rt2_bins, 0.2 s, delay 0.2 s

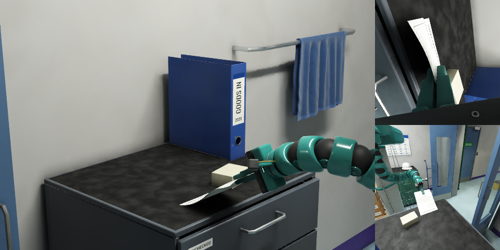R 545 -182 1094, 62 -61 -49, 35 -35 87, 2. Camera 700 1341 1652, -1 -97 -26, -100 2 -1

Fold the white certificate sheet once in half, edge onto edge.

0 133 124 150 148 145 129 254
